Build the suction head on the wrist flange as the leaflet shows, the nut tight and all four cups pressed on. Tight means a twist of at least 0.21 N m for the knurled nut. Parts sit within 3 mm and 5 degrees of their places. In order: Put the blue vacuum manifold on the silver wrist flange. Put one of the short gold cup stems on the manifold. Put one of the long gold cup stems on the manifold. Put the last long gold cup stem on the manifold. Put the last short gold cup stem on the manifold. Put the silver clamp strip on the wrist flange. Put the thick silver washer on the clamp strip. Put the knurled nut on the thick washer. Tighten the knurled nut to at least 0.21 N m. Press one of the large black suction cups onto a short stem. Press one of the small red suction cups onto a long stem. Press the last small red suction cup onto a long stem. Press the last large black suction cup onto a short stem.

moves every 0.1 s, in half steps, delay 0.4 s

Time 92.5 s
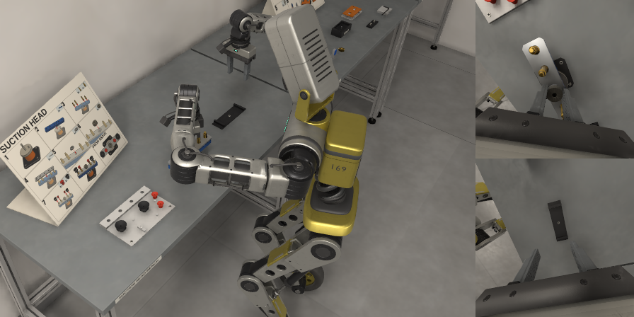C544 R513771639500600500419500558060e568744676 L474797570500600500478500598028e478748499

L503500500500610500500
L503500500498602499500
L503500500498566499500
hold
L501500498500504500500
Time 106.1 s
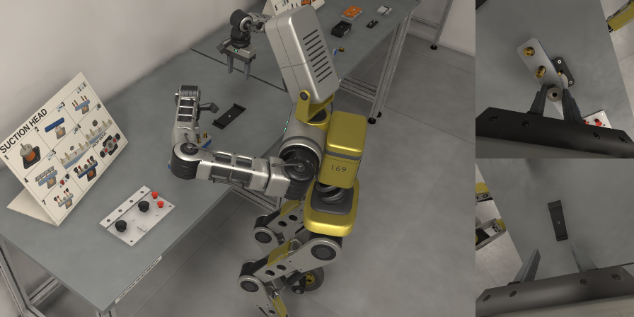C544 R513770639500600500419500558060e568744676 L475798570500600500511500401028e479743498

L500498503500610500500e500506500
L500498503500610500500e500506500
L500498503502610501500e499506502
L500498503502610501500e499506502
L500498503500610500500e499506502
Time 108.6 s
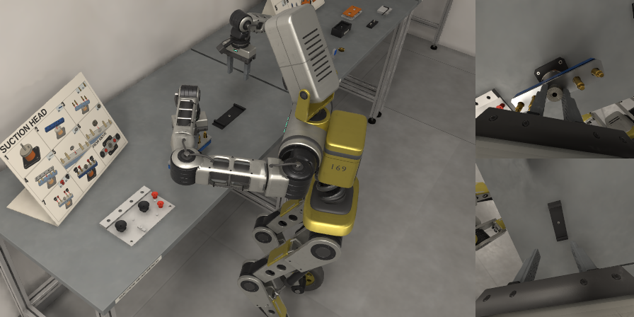C544 R513770639500600500419500558060e568744677 L474798571500600500596500527028e478749499

L498500499500492500500
L498500499500456500500
L498500499500416500500
L500500500500398500500
L500500500500396500500
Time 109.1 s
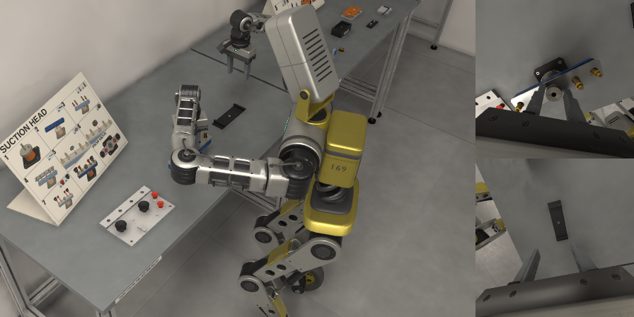C544 R513770639500600500419500558060e568744677 L475797571500600500596500526036e478749499

L500500500500394500500
L500500500500394500500e500498500
L500500500500394500500e501492498
L500500500500394500500e501492498
L500500500500396500500e500496500
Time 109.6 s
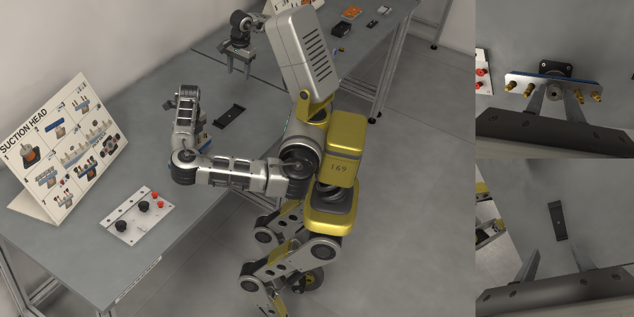C544 R513770639500600500419500558060e568744677 L475797571500600500556500583036e478749499

L500500500500396500500e500494500
L500502500500394500500e500496500
L499502502500394500500e501496498
L499500502500394500500e501494498
L500500500500396500500e500496500
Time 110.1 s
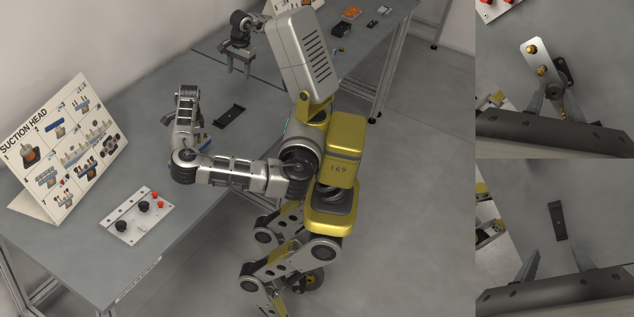C544 R513770639500600500419500558060e568744676 L474797571500600500463500593036e478748499

L501498498500396500500e500494500
L501500498500394500500e501494496
L500500500500394500500e501494498
L500500500500394500500e500494500
L500500500500394500500e500494500
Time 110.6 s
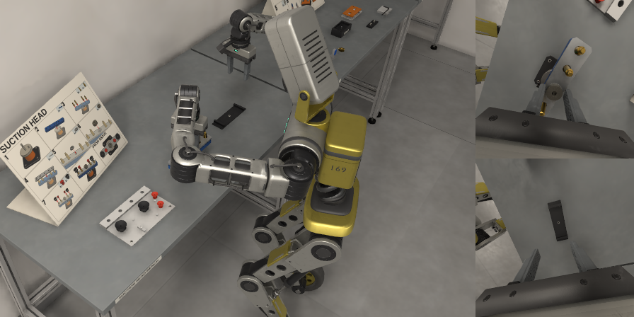C544 R513770639500600500419500558060e568744676 L474798571500600500402500521036e478747499

L500502500500396500500e501494498
L500502500500396500500e501496498
L500500500500394500500e501494498
L500500500500394500500e501492498
L500500500500394500500e501492498
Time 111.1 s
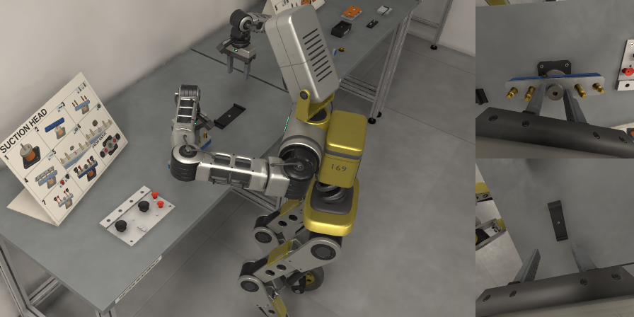C544 R513770639500600499419500558060e568744677 L474798571500600500429500430036e478745499

L500498500502396501500e501492498
L500500500502396501500e501492498
L500500500500394500500e501492498
L500500500500398500500e502492501
L500500500500416500500e501492498
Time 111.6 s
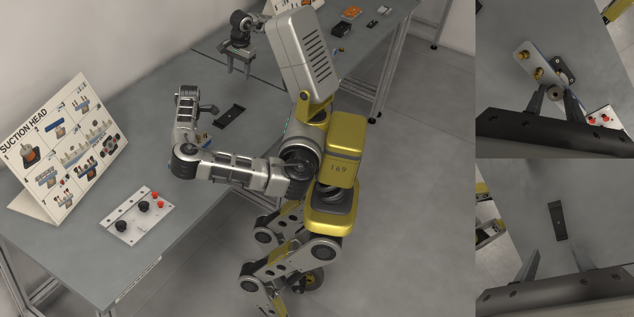C544 R513770639500600500419500558060e568744676 L474798570500600500518500402036e479743499

L500500500500436500500
L500498500500464500500
hold
L500500500
L500500500500502500485
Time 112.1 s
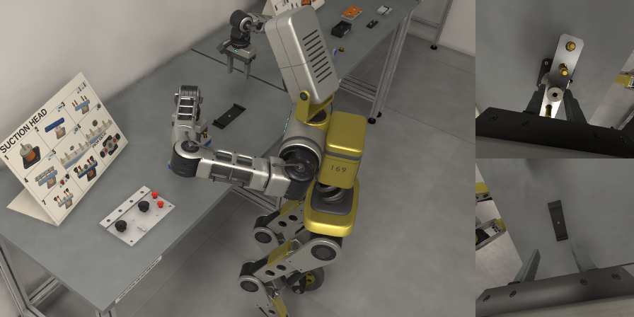C544 R513771639500600500419500558060e568744676 L474798570500600500586500449036e479741499

hold
hold
hold
L500500500500506500491
L500500500500542500500
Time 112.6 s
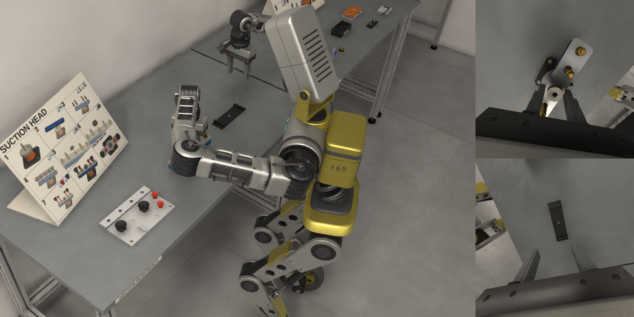C544 R513770639500600500419500558060e568744676 L475798570500600499595500469029e479741499

L497500500500584500500
L499500502500602500500
L499500502500606500500e500506497
L499500502500606500500e500502500
L499500502500606500500e500504500
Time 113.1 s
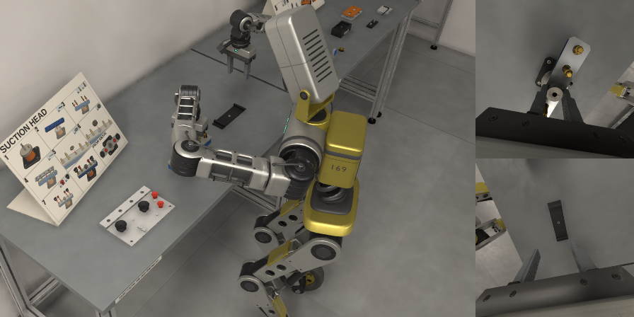C544 R513770639500600500419500558060e568744676 L475798570500600499593500464028e479741499

L499500502500606500500e498508499
L500500500500606500500e498508499
L500500500500606500500e499506502
L500500500500606500500e499508502
L499500502500606500500e499508502
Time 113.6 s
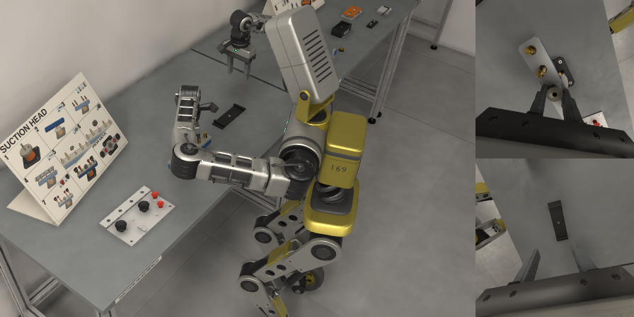C544 R513770639500600500419500558060e568744676 L475798570499600500515500401028e479743498

L499500502500606500500e500506500
L499500502500606500500e499506504
L499500502500606500500e499506504
L500500503500606500500e499506504
L500500503500606500500e499506504
